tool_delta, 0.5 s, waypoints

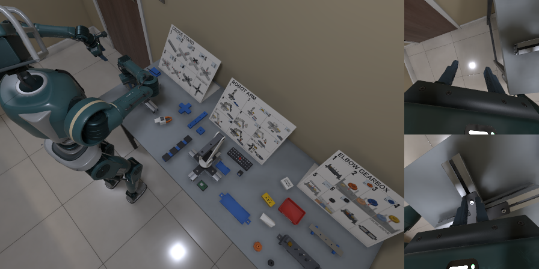R -372 1097 883, -1 100 0, 85 1 53, 19. L -548 990 1041, 15 94 31, 30 26 -92, 60. Base. Camera 1158, 5 89 45, 100 -5 0

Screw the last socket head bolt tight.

R500500500499500360500 L500500500 B500500500
